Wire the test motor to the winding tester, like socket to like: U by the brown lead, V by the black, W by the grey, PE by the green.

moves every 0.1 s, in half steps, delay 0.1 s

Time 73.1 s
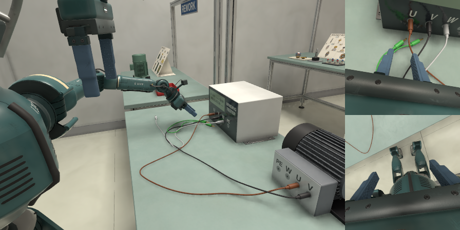C522 R467522342500600500503500400110e450482271 L519604503570571505508500400038e410548474

L488532532500508500500
L500526515502506499500
L503518505
hold
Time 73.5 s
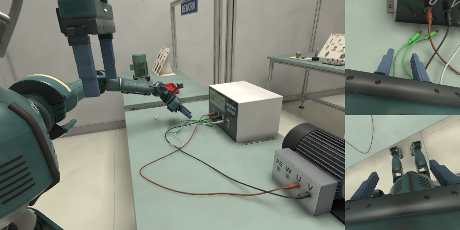C522 R467522342500600500503500400110e450481271 L515611511571571501502500400038e413549474

hold
hold
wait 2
L502500499
hold
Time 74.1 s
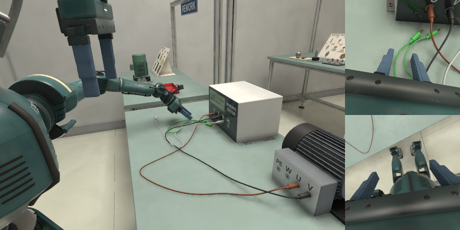C522 R467522342500600500503500400110e450481271 L515612511571570502502500400038e414550474

hold
hold
L502500501
L504504501
L506508500499500502500
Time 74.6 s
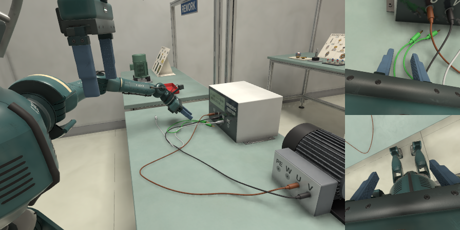C522 R467522342500600500503500400110e450481271 L516612511571570502502500400038e415550474

L508508502
L508508502500500500494
L508508500
L506508500
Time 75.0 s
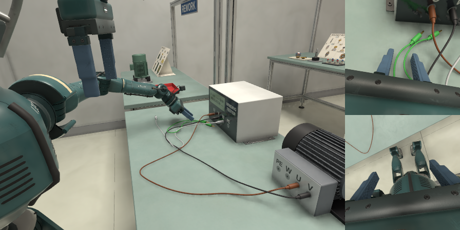C522 R467522342500600500503500400110e450481271 L518614511571571501502500400038e417551473

L504508501
L500508500
L500508500
L500508500
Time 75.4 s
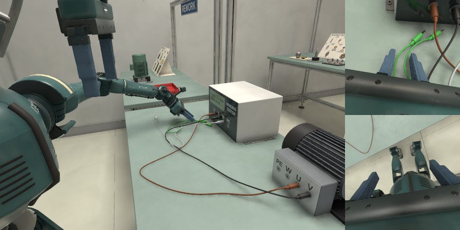C522 R467522342500600500503500400110e450481271 L518616511571571501502500400032e418551473

L500506500
L500506500
L500506500
L500500500
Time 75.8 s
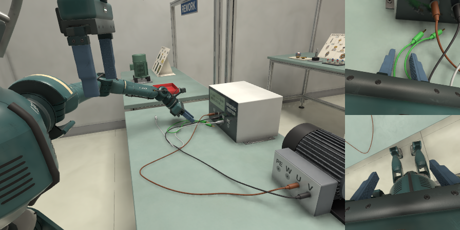C522 R467522342500600500503500400110e450481271 L518616511571570501502500400032e418552473

hold
hold
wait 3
L502500501500500500468
hold
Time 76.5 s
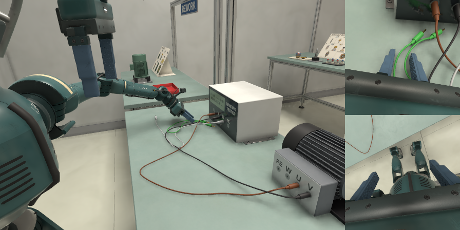C522 R467522342500600500503500400110e450482271 L518616511571571501502500400032e418552473

hold
hold
hold
hold
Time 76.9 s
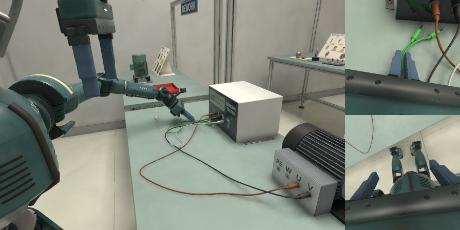C522 R467522342500600500503500400110e450481271 L518616512571571501502500400004e419552473

hold
hold
hold
hold
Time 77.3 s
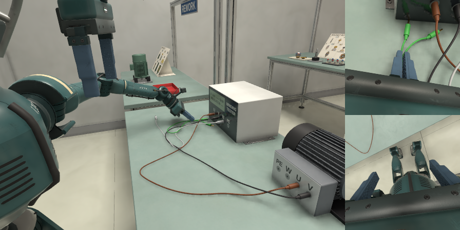C522 R467522342500600500503500400110e450481271 L518616512571571501502500400004e419552473

L498502499
hold
hold
hold
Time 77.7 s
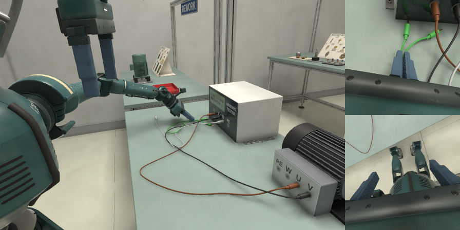C522 R467522342500600500503500400110e450481271 L518616511571571502502500400004e418552473

hold
L498502501
L494500506
L490500514499498502500
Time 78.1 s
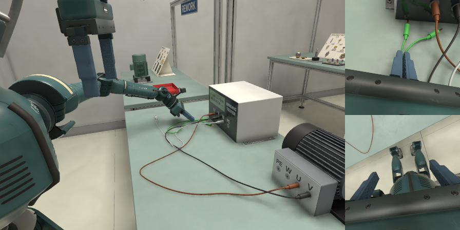C522 R467522342500600500503500400110e450481271 L518616511571571501502500400004e418552473

L482498526500492500500
L476496539500488500500
L467496553500482500500
L464498564500478500500
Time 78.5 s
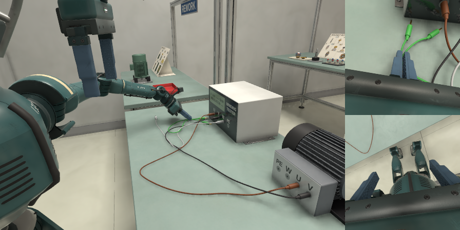C522 R467522342500600500503500400110e450482271 L513616518570571506509500400004e416551473

L462500564501474498500
L462500555500470500500
L461500547500470500500
L467500534500472500500
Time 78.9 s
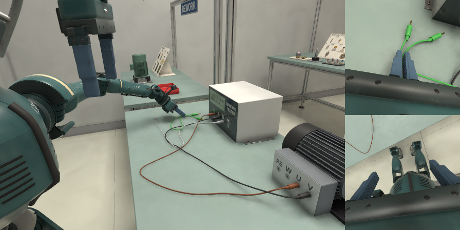C522 R467522342500600500503500400110e450482271 L506616530568571518526500403005e414551474

L475502522502478501500
L485500514502486501500
L493500508500494500500
hold
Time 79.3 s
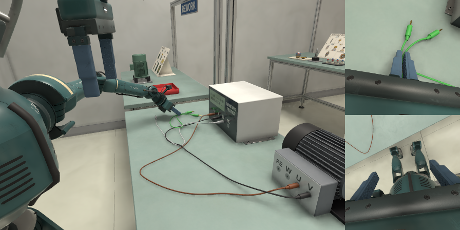C522 R467522342500600500503500400110e450482271 L500616535565570529541500409005e410550474

hold
hold
hold
L500500500500500500513
hold
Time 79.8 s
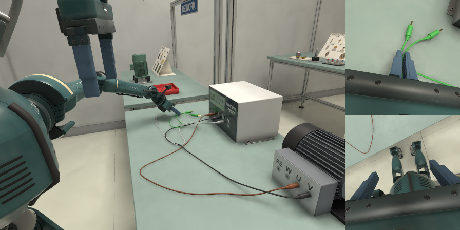C522 R467522342500600500503500400110e450481271 L500616536564571530542500409005e410550474

hold
hold
L500494500500500500508
L498486499
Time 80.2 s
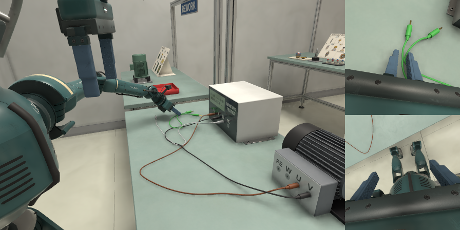C522 R467522342500600500503500400110e450481271 L500616536564571530542500409018e410550474

L494480498500494500500
L489476497500486500500
L483478493500478500500
L473486492499470502500
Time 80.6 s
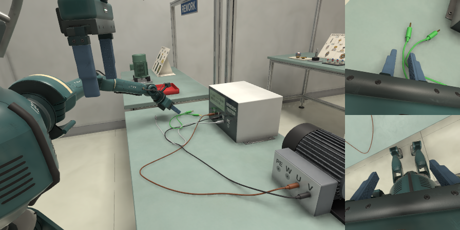C522 R467522342500600500503500400110e450481271 L499611535562571534548500412026e405548474

L469492491500464500500
L467496490500460500500
L466498490500460500500
L465498491500460500500
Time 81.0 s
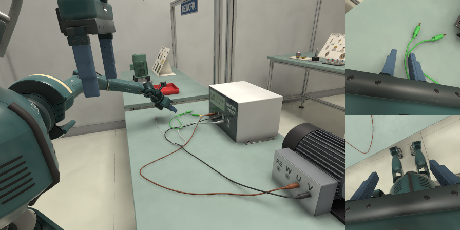C522 R467522342500600500503500400110e450482271 L493610533553571547567500425026e400546474

L466498490501460498500
L464496489501458498500e491504502
L464498487500460500500e496506501
L465500485499460502500e501504502
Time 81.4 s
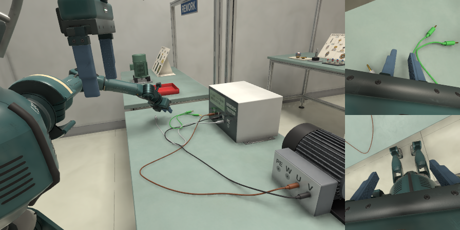C522 R467522342500600500503500400110e450482271 L484609530534570562588500452026e396546474

L465498485500460500500
L465498483500460500500
L465500485500460500500
L465502485499460502500
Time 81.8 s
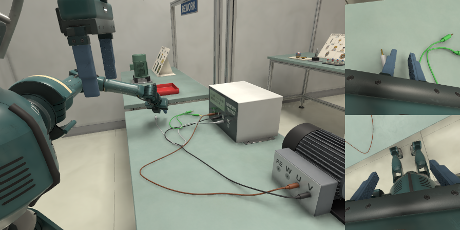C522 R467522342500600500503500400110e450482271 L477608527515570570598500479026e398546474

L468504488499462502500
L473510494500466500500
L480514498500472500500
L489514503500480500500
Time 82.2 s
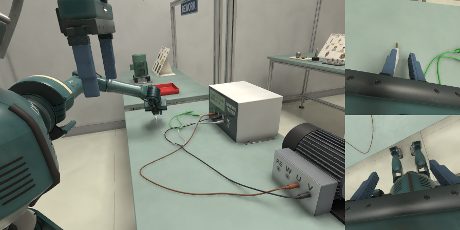C522 R467522342500600500503500400110e450482271 L471609525497570571600500504026e401547474

L494510505500488500500
L498506501
hold
hold
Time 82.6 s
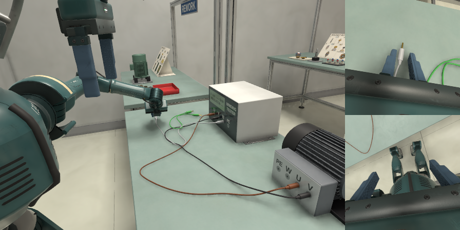C522 R467522342500600500503500400110e450482271 L469612525490570570599500514026e403548474

hold
L499502502
L498506506498498499500
L498508506
L498508506500498500500
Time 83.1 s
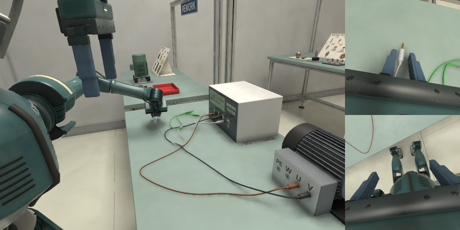C522 R467522342500600500503500400110e450482271 L469613526490571570599500515026e404548474

L498508506500498500494
L498508506
L501508504
L501508502
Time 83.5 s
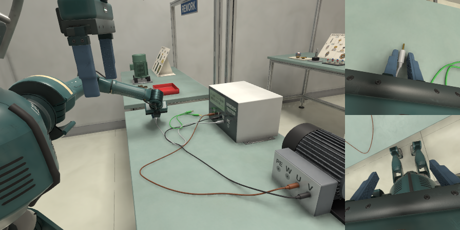C522 R467522342500600500503500400110e450482271 L468615527489571570599500516020e405548474

L499508502
L498508501
L500506500
L500506500
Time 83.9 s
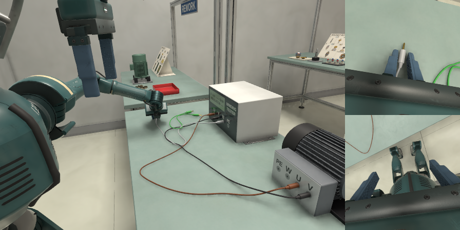C522 R467522342500600500503500400110e450482271 L468616528489571570599500516020e405548474

L500508500
L500500500
hold
hold
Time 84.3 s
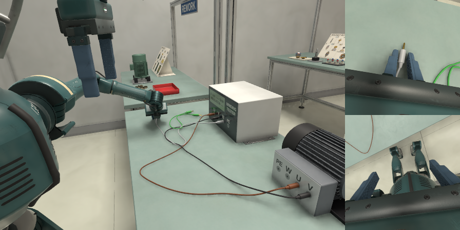C522 R467522342500600500503500400110e450482271 L468616528489571570599500516019e405548474

hold
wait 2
L502500501500500500480
hold
hold
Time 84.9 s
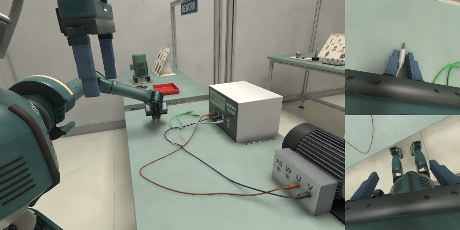C522 R467522342500600500503500400110e450482271 L468616528489571570599500516012e405548474

hold
hold
hold
L501490498
L499478496500502500500
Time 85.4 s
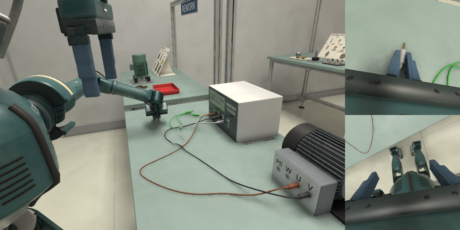C522 R467522342500600500503500400110e450482271 L469615527489571570599500515011e405548474

L503462484500508500500
L507452469500512500500
L514454446500516500500
L521466425500520500500
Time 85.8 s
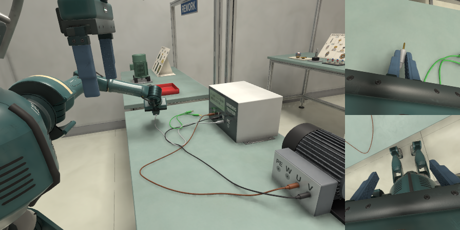C522 R467522342500600500503500400110e450482271 L470607523494571570600500509011e401547474

L523478409500522500500
L526490401499522502500
L526496395499522502500
L526498393500524500500
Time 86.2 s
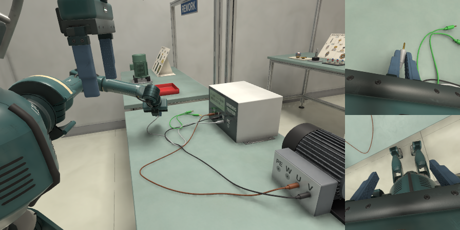C522 R467522342500600500503500400110e450482271 L475603502505571570600500492011e398546474

L528496395500524500500
L528496395499522502500
L530496394499522502500
L532498395500522500500
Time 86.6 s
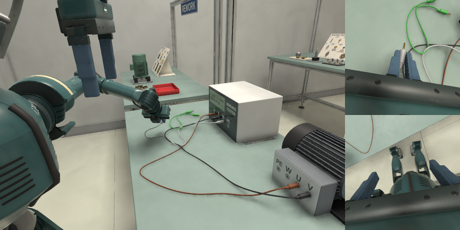C522 R467522342500600500503500400110e450482271 L481602476519571568596500473011e405547474

L540498397500524500500
L545498401500524500500e573512493
L550498402498522499500
L554496404498522499500
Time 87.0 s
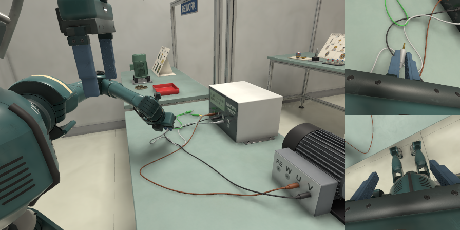C522 R467522342500600500503500400110e450482271 L490601455531571564590500457011e420550473

L555498402499524502500
L554500404500524500500
L556500404500524500500
L558498407500524500500e579504459
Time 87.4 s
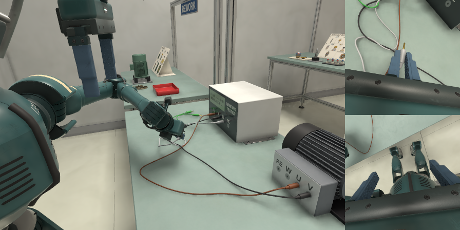C522 R467522342500600500503500400110e450482271 L501601436540571558582500443011e435553468

L558498411500524500500
L561498416498522499500
L564498419498524499500
L562498425500524500500
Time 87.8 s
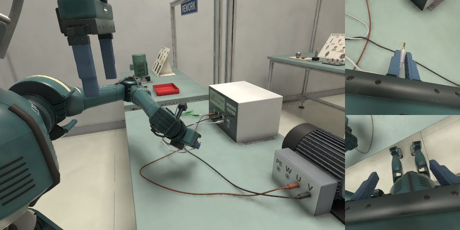C522 R467522342500600500503500400110e450482271 L514600417549571550571500430011e451555458

L562500427500524500500
L564500425498524499500
L564500425498524499500
L564500425500524500500
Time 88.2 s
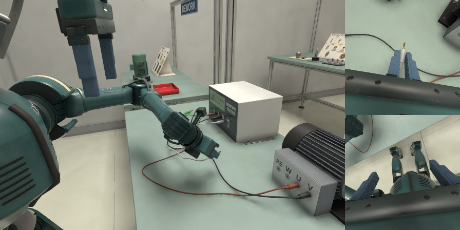C522 R467522342500600500503500400110e450482271 L529600399558571540556500417011e464556445

L564498425501524498500e536496450
L564498425499524498500e535492448
L564500425498524499500
L563502429498524499500
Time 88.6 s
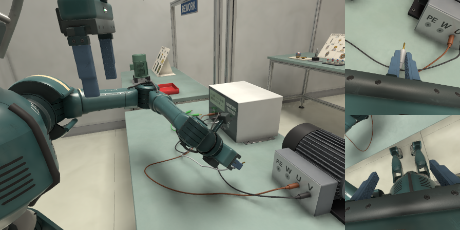C522 R467522342500600500503500400110e450482271 L542600384564571530543501410011e471555437

L565506443498524499500
L565514459500522500500
L560520481500518500500
L551522497498514499500
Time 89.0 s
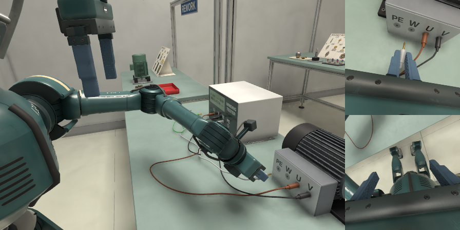C522 R467522342500600500503500400110e450482271 L557602373568571519526501403011e476556425

L536516505
L523508507
L510504503501502498500
hold
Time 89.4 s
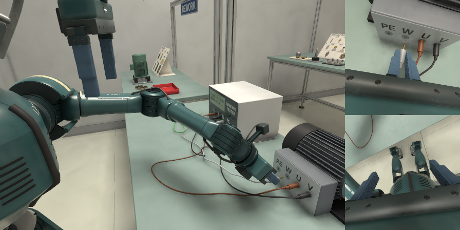C522 R467522342500600500503500400110e450482271 L563605373569571516522500403011e477558423

L499500502
hold
hold
hold
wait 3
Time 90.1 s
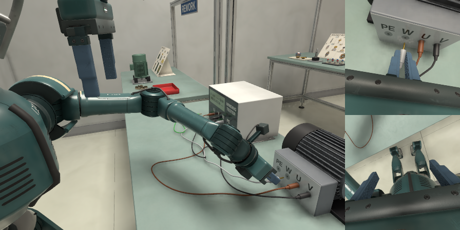C522 R467522342500600500503500400110e450482271 L563605374569571516522500402011e477558424

L504500501
L510498503
L512498502
L512498502
L510498501
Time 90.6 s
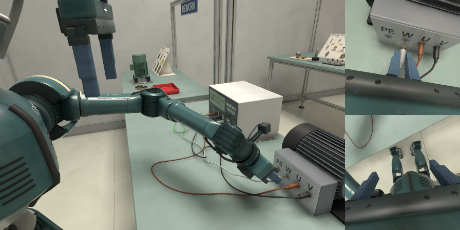C522 R467522342500600500503500400110e450482271 L564604374569571516522500402011e477558423

L511498503
L511500503
L511500503
L511498503
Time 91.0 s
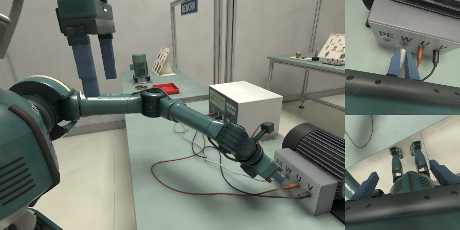C522 R467522342500600500503500400110e450482271 L567604375569571516522500402011e477558421

L513498504
L516498503
L514500502
L515500505
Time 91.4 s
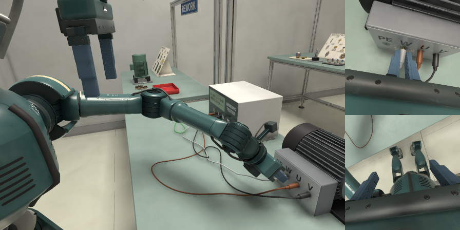C522 R467522342500600500503500400110e450482271 L569604375568571516522500403011e478558420

L519500506
L521500506
L520500504
L513500504
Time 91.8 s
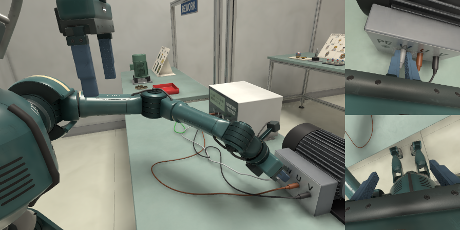C522 R466521342500600500503500400110e450482271 L570604375568572516522500402011e478558419

L510500503
L506500502
L504500501
L500500500
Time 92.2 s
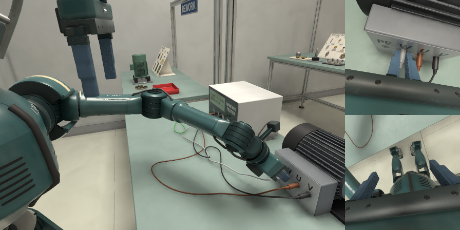C522 R467522342500600500503500400110e450482271 L570604375568571516522500403011e478558419

L498500499
L496500499
hold
hold
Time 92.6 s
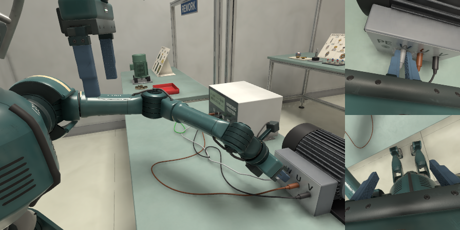C522 R467522342500600500503500400110e450482271 L570604375569571516522500402011e478558420

L496500499499500502511
hold
hold
hold
